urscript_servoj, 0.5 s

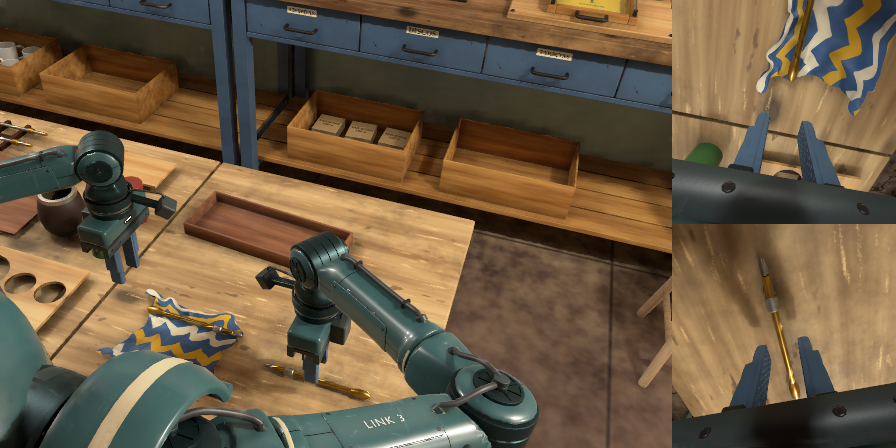R joints 66 48 -80 104 73 -86 -35, 438 -210 39, 0 0 -100, 100 1 0, 29. L joints 64 30 -68 95 68 -100 -31, 475 127 87, 0 0 -100, -100 0 0, 30. Torso joints 387. Base. Camera -148 -415 816, 74 23 -63, 33 -94 4
servoj([1.1546, 0.8388, -1.4040, 1.8222, 1.2690, -1.4987, -0.6064]) # right
rq_move(189) # right
servoj([1.1251, 0.5298, -1.1785, 1.6580, 1.1938, -1.7473, -0.5479]) # left
rq_move(186) # left
set_torso([0.387])
set_base([0.000, 0.000, 0.0000])

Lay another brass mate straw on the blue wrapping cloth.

servoj([1.1207, 0.8249, -1.4190, 1.7928, 1.2362, -1.4614, -0.6152]) # right
rq_move(205) # right
set_base([0.000, 0.000, 0.0003])
